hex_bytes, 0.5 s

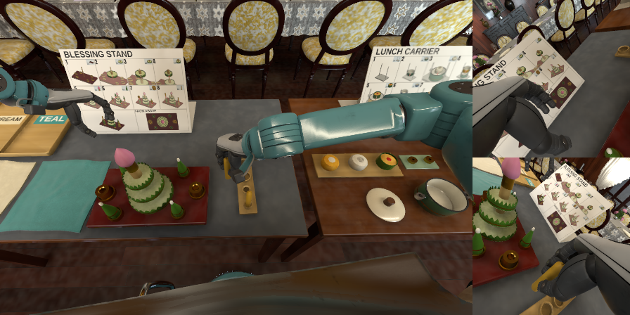R -22 447 280, -11 99 -9, -60 0 80, 8, tips 15 33 125, 22 58 126, 4 54 125. L -383 408 400, 16 99 -6, -32 0 -95, 53, tips 15 -13 124, 22 -81 125, 4 -81 125. Base. Head -8 55. Camera 610, 0 82 57, 100 0 0

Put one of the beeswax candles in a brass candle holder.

B13A0F8FA7EE7E5887FFF8008008007FC7F67F4800800800800800800800800800717800800800800800800800800800800800800800800
